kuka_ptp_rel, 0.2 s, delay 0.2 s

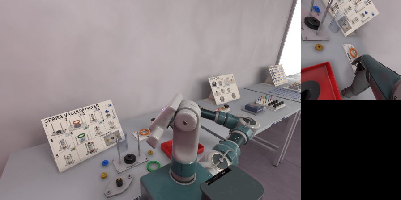R joints 115 80 -102 120 87 -64 6, 485 -273 92, 8 -14 -99, 85 53 0, 60, tips 15 -5 124, 15 98 125, 6 43 74, -10 40 66, -21 39 60. Torso joints 564. Base. Camera -204 253 657, 80 -47 -37, -51 -86 -2

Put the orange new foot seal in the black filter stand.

PTP_REL {A1 -2.43, A2 -8.29, A3 -0.03, A4 -5.99, A5 -4.78, A6 -0.84, A7 9.49}
